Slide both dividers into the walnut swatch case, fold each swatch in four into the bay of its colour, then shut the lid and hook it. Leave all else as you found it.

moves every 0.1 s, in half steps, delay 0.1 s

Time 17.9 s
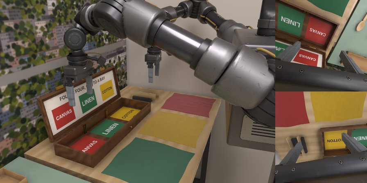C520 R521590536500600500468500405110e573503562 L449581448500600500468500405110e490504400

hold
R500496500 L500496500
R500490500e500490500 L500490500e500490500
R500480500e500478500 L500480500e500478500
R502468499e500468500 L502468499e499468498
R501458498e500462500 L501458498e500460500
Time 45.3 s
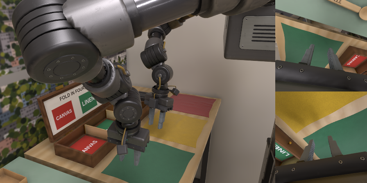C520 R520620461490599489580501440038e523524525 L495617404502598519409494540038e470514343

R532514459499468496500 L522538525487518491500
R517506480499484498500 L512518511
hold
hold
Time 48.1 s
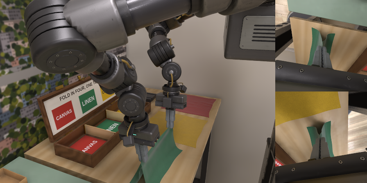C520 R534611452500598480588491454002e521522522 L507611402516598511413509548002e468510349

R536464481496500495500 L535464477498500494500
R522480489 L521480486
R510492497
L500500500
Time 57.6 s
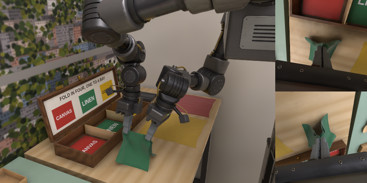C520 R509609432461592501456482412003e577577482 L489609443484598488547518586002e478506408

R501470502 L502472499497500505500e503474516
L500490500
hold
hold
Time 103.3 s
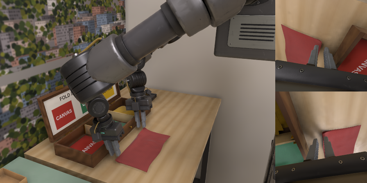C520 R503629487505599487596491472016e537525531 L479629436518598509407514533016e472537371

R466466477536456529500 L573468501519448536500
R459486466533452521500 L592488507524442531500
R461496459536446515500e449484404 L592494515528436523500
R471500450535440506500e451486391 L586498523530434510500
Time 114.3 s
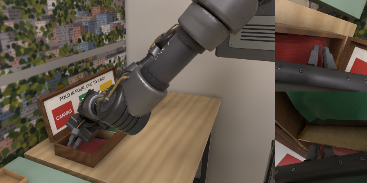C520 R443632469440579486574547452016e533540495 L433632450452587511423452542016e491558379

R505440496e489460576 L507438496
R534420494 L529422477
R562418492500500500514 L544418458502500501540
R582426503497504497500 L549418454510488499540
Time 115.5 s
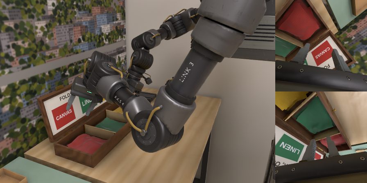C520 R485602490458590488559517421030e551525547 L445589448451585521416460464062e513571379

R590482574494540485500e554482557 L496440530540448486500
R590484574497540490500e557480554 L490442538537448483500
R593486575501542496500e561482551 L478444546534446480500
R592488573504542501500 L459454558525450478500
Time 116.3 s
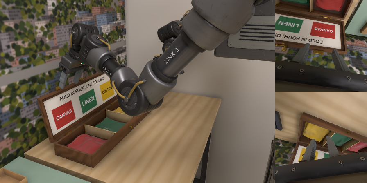C520 R520596520456589513506517402030e578521566 L431572468461590520453499412062e500556404

R567492549506530513500 L487494512
R539494528504518507500 L499500498500500500500
R518498511
hold
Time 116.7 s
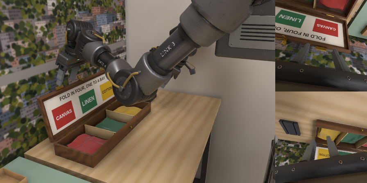C520 R530595526453586522491520402030e586521569 L429571469462590519456500410062e498554406

hold
R498500501
hold
hold
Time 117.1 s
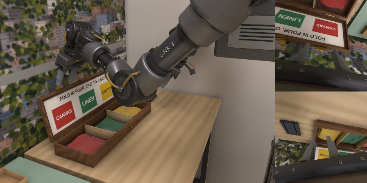C520 R530595527454586522491520402030e586521569 L429572469462590519455500410062e498554406

hold
hold
R498500501 L498500499
R498500501 L498500499
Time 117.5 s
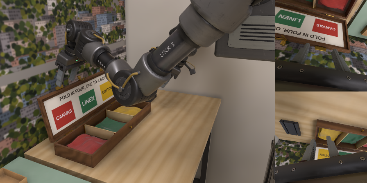C520 R529595527454586522491520402030e586521569 L429572469462590519455500411062e498554406

hold
hold
L489508505
L478518511499500498500
L470522513
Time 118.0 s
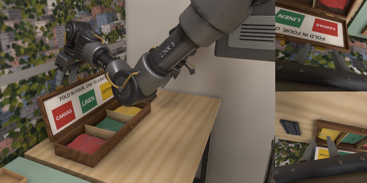C520 R529595527454586522491520402030e585521569 L427573470462590519455500411062e497552407

L472522512499500498500
L472522512
L476520511499500498500
L485512506
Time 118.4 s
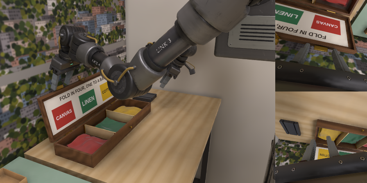C520 R529595527454586522491520402030e585521569 L421578472463591519455500410062e494548409

R500500500
hold
L500500500500500500472
hold
hold
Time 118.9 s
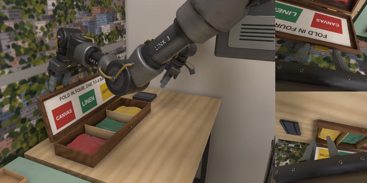C520 R529595527454586522491520402030e586521569 L420578473463591518455500410062e493548409

hold
hold
hold
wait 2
L523496487503500503500
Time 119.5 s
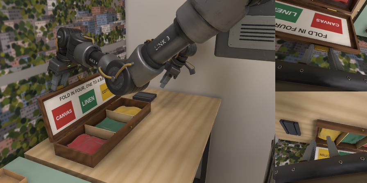C520 R529595527454586522491520402030e586521569 L420578473463591518455500410040e493548409

L549494475505500509500
L574496462505500511500
L585502456505500509500
L588512453505500509500
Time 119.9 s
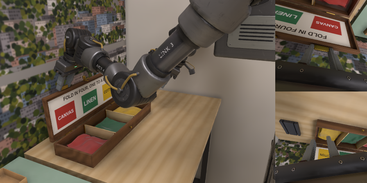C520 R529595527454586522491520402030e586521569 L430577468457588521456500410040e502560399

L585522456505500509500
L583532457505500509500
L579540458505500511500
L576550461505500511505
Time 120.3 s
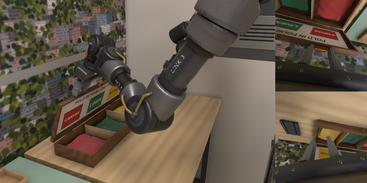C520 R529595527454586522491520402030e586521569 L448582459450583524456500410040e509569381

L571556465505502511500
L564562469505500511500
L557566475505500509500
L550566479505502509500
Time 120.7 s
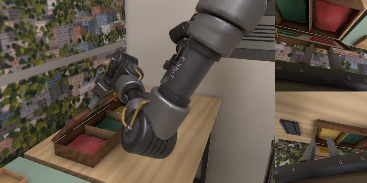C520 R529595526454586522491520402030e586521569 L462593453443577528456500410040e499564360

L541564484504502507500
L535562485504502507500
L530564487504502505500e435438536
L524562489504502505500
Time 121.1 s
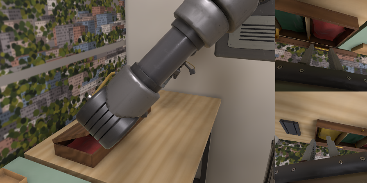C520 R529595527454586522491520402030e586521569 L469606449438573530456500410040e479547362

L516558491501502504500
L513552494503502503500
L509546495504500505500
L507542496
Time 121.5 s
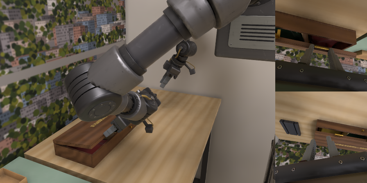C520 R529595527454586522491520402030e585521569 L472617447435569532456500410040e476543372

L503534497501502502500
L503526497501500502516
L503518497
hold
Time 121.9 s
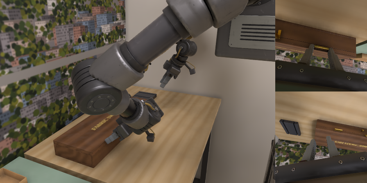C520 R530595526454586522491520402030e586521569 L474622447433566533456500410046e477543377

L495500504500498500500
hold
L496494501500500500489
L496498499
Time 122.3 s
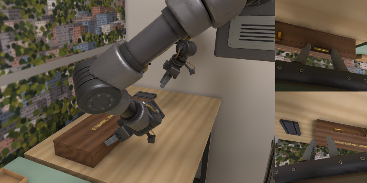C520 R529595527454586522491520402030e585521569 L474622447433566533456500410056e477543377

hold
hold
L512484492499500498511
L529470492496500495460
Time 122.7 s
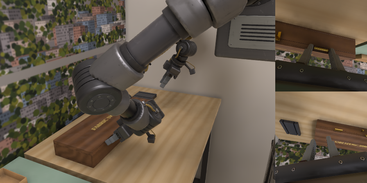C520 R529595527454586522491520402030e586521569 L474622447433567533456500410045e476543377

L544468521495500489460
L548476559493500483460
L547486588491500482460
L539494597491500484472
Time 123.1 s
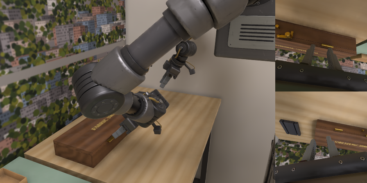C520 R529595527454586522491520402030e586521569 L482617453440574530456500410020e485553373

L533500590494500487500
L526500576495500489500
L515500544
hold
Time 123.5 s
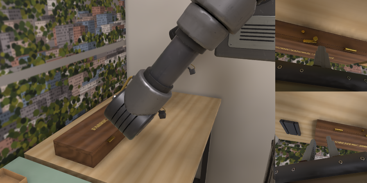C520 R529595527454586522491520402030e586521569 L488616470447580526456500410000e499563382

hold
hold
hold
L501500502
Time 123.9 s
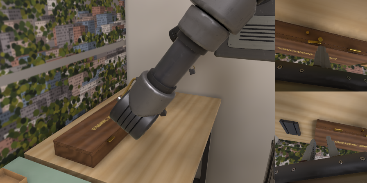C520 R529595526454586522491520402030e585521569 L488616470447580526456500410000e499563382

hold
hold
hold
hold
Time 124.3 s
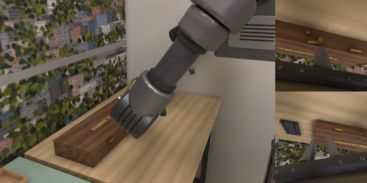C520 R529595527454586522491520402030e586521569 L488616471446580526456500410000e499563382

hold
L501498502
L501498504
hold
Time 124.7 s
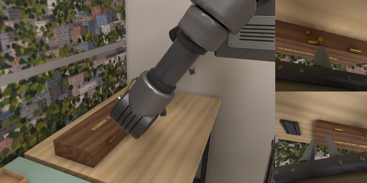C520 R529595527454586522491520402030e586521569 L488616471447580526456500410000e499563382

hold
hold
L499510502499500496500
L497522503498500494500
L499532504498498494500
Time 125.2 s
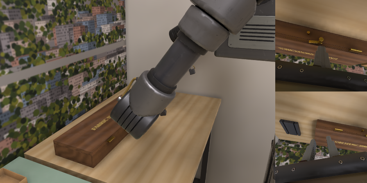C520 R529595527454586522491520402030e586521569 L488618472448581526456500410000e501565382

L499536504496498495500
L501538504
L501538504
L504536507
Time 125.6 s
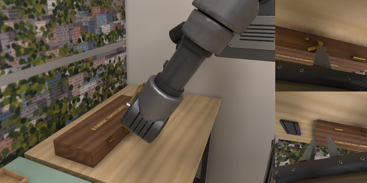C520 R529595527454586522491520402030e586521569 L488625473450583524457500410000e506567384

L505534511
L509522516
L509510518
L507504510
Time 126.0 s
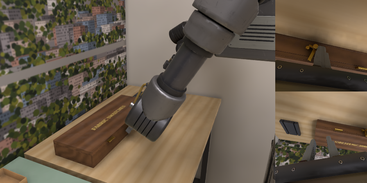C520 R529595527454586522491520402030e585521569 L489630475450583524457500410000e508567388

hold
L502500501
hold
hold
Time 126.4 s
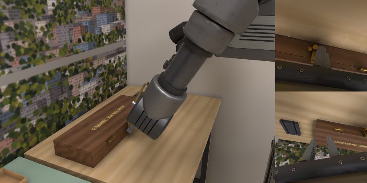C520 R529595527454586522491520402030e585521569 L490631476450583524457500410000e508567388

L504496493
L508490483
L519476472
L530462466500500500540
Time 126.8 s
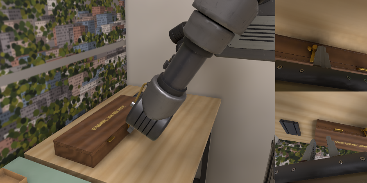C520 R529595527454586522491520402030e586521569 L491629474450583524457500410000e507567385

L542450465500500500540
L548444463500500500540
L554440465500500500529
L557440467
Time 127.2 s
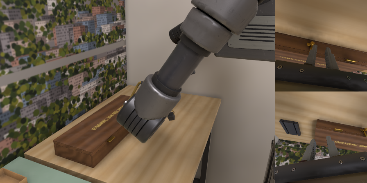C520 R529595527454586522491520402030e586521569 L500619467450583525456500410038e499563382

L552446470
L541458476
L523476485
hold
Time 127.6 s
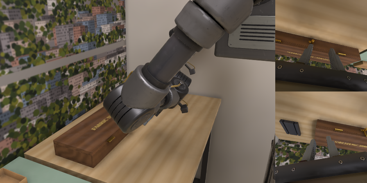C520 R529595527454586522491520402030e586521569 L510609461450583525456500410045e494559385

L500498500
hold
hold
hold
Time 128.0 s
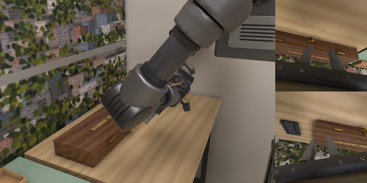C520 R529595527454586522491520402030e586521569 L510609461450583524456500410045e494559385

hold
hold
hold
hold
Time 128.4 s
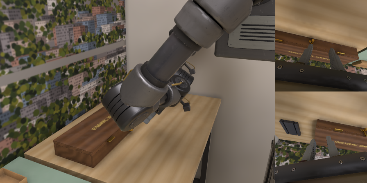C520 R529595527454586522491520402030e586521569 L510609461450583524457500410045e494559385

hold
hold
hold
hold
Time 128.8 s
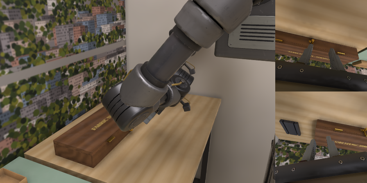C520 R529595527454586522491520402030e586521569 L510609461450583524457500410045e494559385

done
